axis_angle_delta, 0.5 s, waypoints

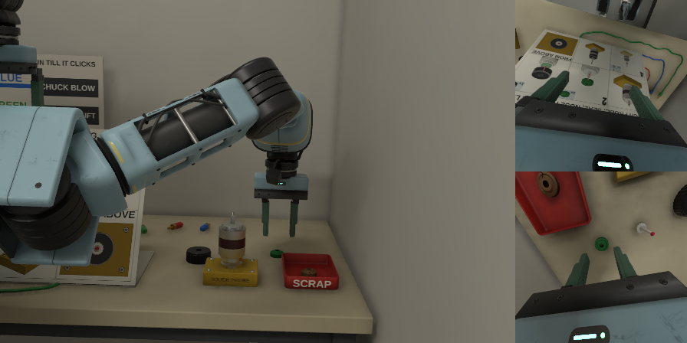R 522 -566 957, 0 0 -100, -1 100 0, 45. L 360 -65 1196, 0 0 -100, 0 100 0, 110. Base. Camera -581 -514 1289, 98 0 -18, 0 -100 4

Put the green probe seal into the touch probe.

right position: -0.1 0.2 -4.1; rotation: 0.97 0.22 -0.03 0.5
left position: 0.0 0.0 0.0
base: 0.0 0.0 0.0
